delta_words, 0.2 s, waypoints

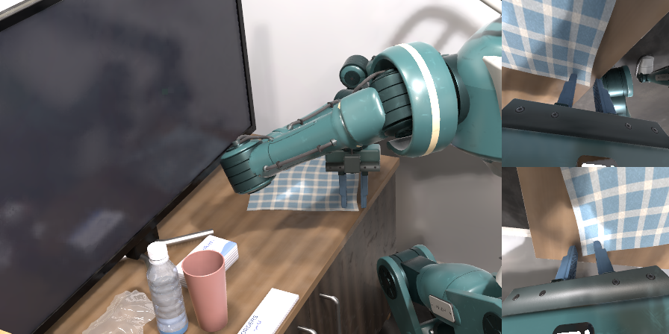R 158 908 1561, 0 100 0, -99 0 16, 29. L 123 905 1355, -4 97 -23, 99 1 -16, 30. Camera 1421, -5 51 86, 99 11 0

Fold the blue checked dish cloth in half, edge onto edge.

R right 1 down 6 tipaway 0 open 1 L down 5
